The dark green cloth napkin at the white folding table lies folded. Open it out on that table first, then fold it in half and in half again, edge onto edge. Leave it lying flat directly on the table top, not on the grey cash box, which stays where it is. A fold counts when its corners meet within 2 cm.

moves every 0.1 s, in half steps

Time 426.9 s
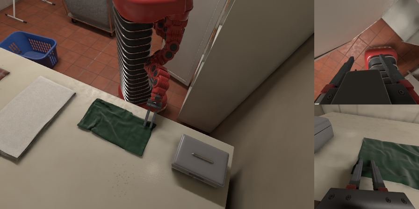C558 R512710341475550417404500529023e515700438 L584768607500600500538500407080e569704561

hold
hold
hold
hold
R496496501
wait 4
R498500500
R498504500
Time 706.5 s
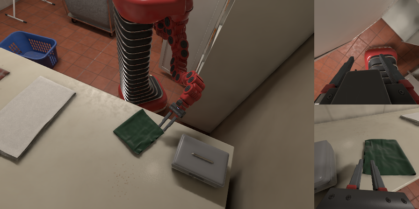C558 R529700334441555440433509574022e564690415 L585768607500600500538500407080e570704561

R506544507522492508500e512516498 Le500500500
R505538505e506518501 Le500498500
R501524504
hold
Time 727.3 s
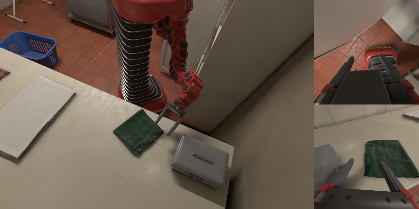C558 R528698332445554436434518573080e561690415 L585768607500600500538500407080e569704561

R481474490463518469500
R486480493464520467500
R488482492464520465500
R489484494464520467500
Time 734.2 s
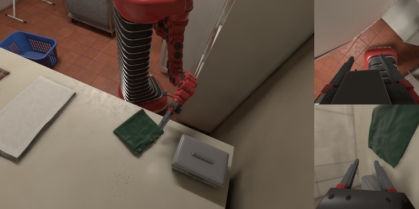C558 R526692331447538424524593529048e561700419 L585768607500600500538500407080e569704561

R501502506533484538496
R505504505532484536500
R503504505532484536496
R505506505532484536500
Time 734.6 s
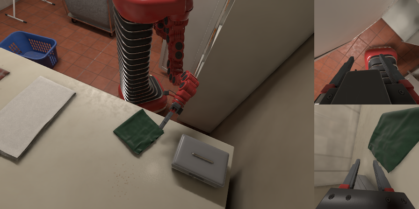C558 R527692332446540426505590544040e561699418 L585768607500600500538500407080e569704561

R506506507532484536496
R508506507534484536500
R508506509534482536496
R510508508534482536500
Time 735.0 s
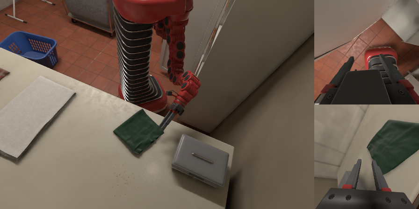C558 R528694332444542428482578560032e561697418 L585768607500600500538500407080e569704561

R510510508534482536496
R510510508534482536500
R510510508534482536496
R510510508534484536500
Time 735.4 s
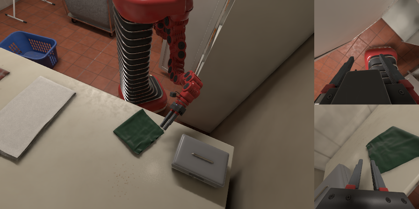C558 R530695333443544430464563569024e562697418 L585768607500600500538500407080e569704561

R512512508536484533496
R512512508536484533500e523494495
R510512508536482533496
R510510508534482536500
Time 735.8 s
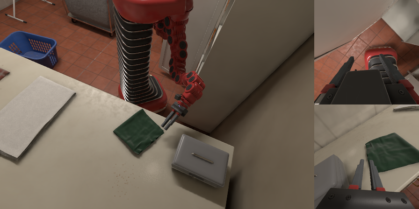C558 R532698334441547434447538575016e565696418 L585768607500600500538500407080e569704561

R508510509534482536496
R508510509534482536500
R510514508532484534497
R510520508529486531500
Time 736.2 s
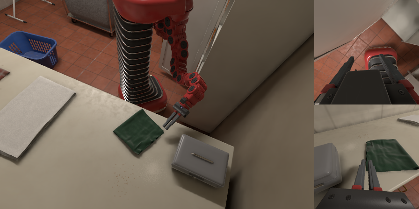C558 R534699335438547436435516575008e567696418 L585768607500600500538500407080e569704561

R510534508519490523497
R508546507
R503538504
R500524502
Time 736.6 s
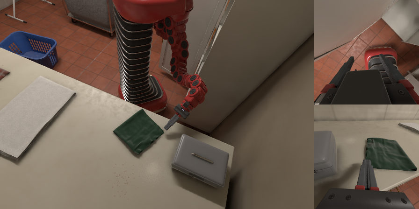C558 R536706336436546438431500572000e568699420 L585768607500600500538500407080e569704561

hold
R498500502498500500500
hold
hold
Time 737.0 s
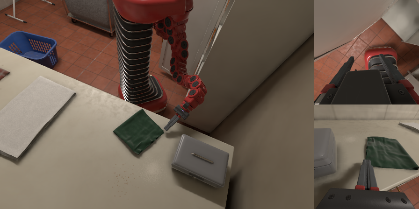C558 R536707337436545438430500572000e568700421 L585768607500600500538500407080e569704561

R498506500500500500500
R496514501
R496520499
R496520499
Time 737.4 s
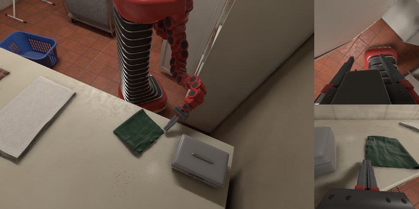C558 R536709336436545438430500572000e568701421 L585768607500600500538500407080e569704561

R496514499
hold
hold
hold
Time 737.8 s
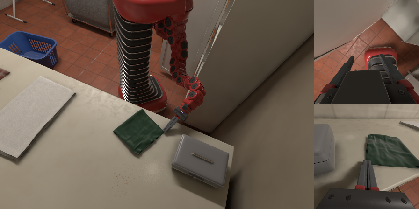C558 R535711336436545438430500572000e568702421 L585768607500600500538500407080e569704561

hold
R493500497502500500500
R488500492
R483500487
R481498486
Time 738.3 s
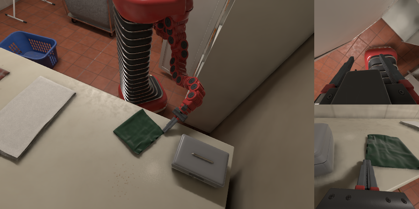C558 R534711335436546438431500572000e568702420 L585768607500600500538500407080e569704561

R485498489
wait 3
R496498501
hold
hold
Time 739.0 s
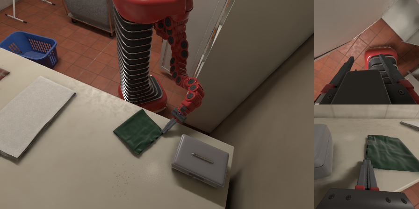C558 R533711334436546438430500572000e567701419 L585768607500600500538500407080e569704561

hold
R506490507
R511484512502502498500
R509476512507502492500
R501470506510502488500
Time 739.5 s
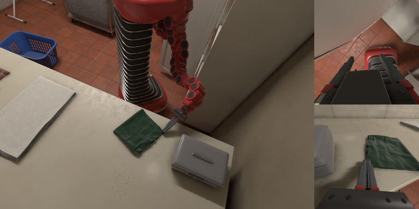C558 R534710335436547439431500572000e568700419 L585768607500600500538500407080e569704561

R492470500515500485500
R487474495515500485500
R487482495512500487500
hold
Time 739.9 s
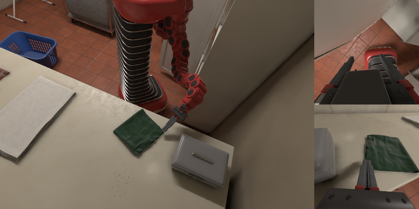C558 R533706334440555443431500572000e567692416 L585768607500600500538500407080e569704561

hold
hold
hold
R498498500500500500540
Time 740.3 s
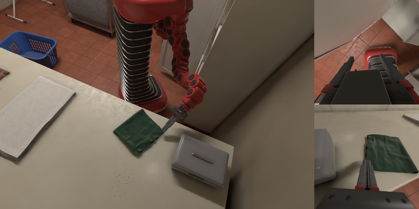C558 R533705334441557443431500572000e567691415 L585768607500600500538500407080e569704561

R498498500500500500540
R498498500500500500540
R498498502500500500538
hold
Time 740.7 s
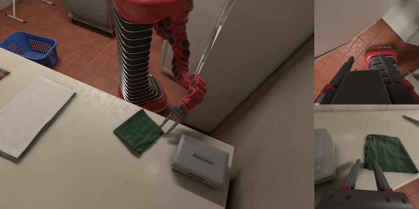C558 R533705334441557443431500572044e567691415 L585768607500600500538500407080e569704561

hold
hold
R496498501
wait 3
R508498517495500505500
R519500531488498513500
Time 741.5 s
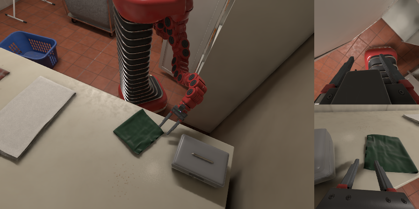C558 R533705335440557443431500572047e567691415 L585768607500600500538500407080e569704561

R525506542483498518500
R528510545480498521500e511578555
R525518542480500521500
R524522536481500518500
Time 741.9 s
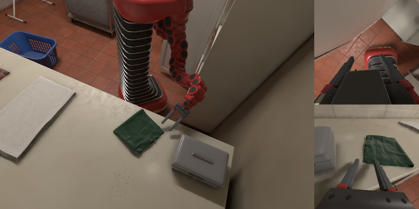C558 R537707341436545438430500572047e568702423 L585768607500600500538500407080e569704561

R516518525486500513500
hold
hold
hold
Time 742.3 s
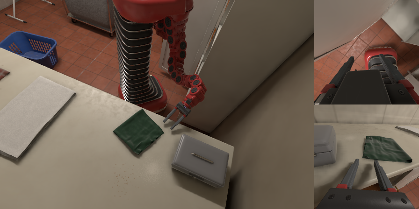C558 R539709344434538435430500571047e568708427 L585768607500600500538500407080e569704561

hold
hold
R491478496489504488534
R481460488481508475500
R471446479472512465500
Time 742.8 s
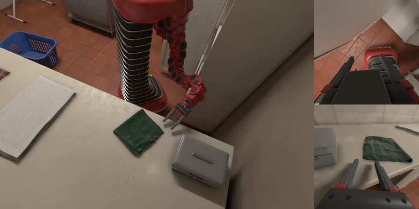C558 R539707343434538435431506572058e568707427 L585768607500600500538500407080e569704561

R466444474469512459500
R470452476469514458500
R473460479467514458500
R477468480467514460500
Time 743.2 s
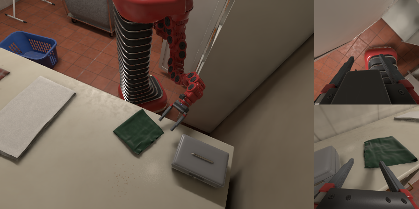C558 R535701340438541433439528574080e565702423 L585768607500600500538500407080e569704561

R478474482467514460500
R476476481467516460500
R476478481467516460500
R475478479467514460500
